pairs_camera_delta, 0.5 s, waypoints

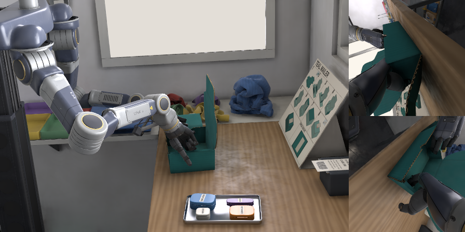R 52 151 1796, 51 86 -10, 15 2 99, 53, tips 15 14 124, 23 81 125, 6 81 125, -10 40 65, -22 39 60. L 61 66 2025, 93 30 20, -10 -33 94, 0, tips 13 -40 123, 22 -51 124, 6 -52 125, -10 -43 56, -22 -42 51. Base. Camera 810, -6 -94 -34

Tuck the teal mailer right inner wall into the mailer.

R: position x=+3 y=+15 z=+2 rotation rx=+0.1 ry=+0.0 rz=+0.2 grip=-4 index index_x=+0 index_y=-5 index_z=-1 middle middle_x=+0 middle_y=-4 middle_z=+1 ring ring_x=+0 ring_y=+0 ring_z=+1 little little_x=+0 little_y=+0 little_z=+0 | L: position x=+1 y=+5 z=+1 rotation rx=+0.7 ry=+1.6 rz=-1.9 thumb thumb_x=+7 thumb_y=-38 thumb_z=-23 index index_x=-3 index_y=+19 index_z=-10 middle middle_x=-1 middle_y=+19 middle_z=-12 ring ring_x=+0 ring_y=+0 ring_z=+0 little little_x=+1 little_y=+0 little_z=+0 | base forward=+0 left=+0 turn_left=+0.0
